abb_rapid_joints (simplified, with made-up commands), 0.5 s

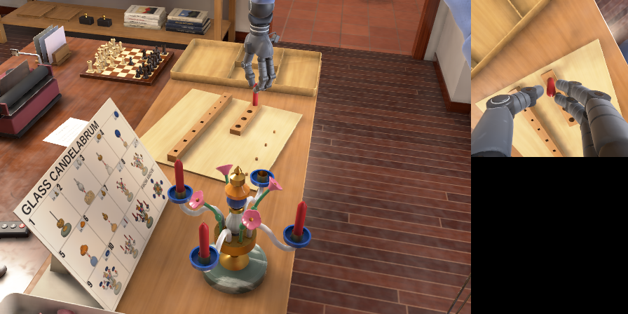R joints 28 124 -69 92 -53 28 -25, 223 -1011 105, 1 0 -100, -15 99 0, 20, tips 0 -22 177, 15 20 178, -15 21 179. Torso joints 581. Base. Camera 961 223 861, -38 -71 -59, -89 46 3
MoveAbsJ [28.1,124.0,-68.8,91.8,-52.7,28.4,-24.5], v10, fine, tool0;
g_MoveTo 20.0;
Set_thumb [0.0,-22.1,177.0];
Set_index [15.2,20.4,178.0];
Set_middle [-15.2,20.6,178.6];
Set_torso [580.8];
Set_base [0.0,0.0,0.0];

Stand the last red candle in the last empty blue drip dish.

MoveAbsJ [28.5,123.6,-69.5,92.0,-52.1,27.7,-24.2], v20, fine, tool0;
g_MoveTo 19.6;
Set_thumb [0.0,-22.1,176.9];
Set_middle [-15.2,20.6,178.5];
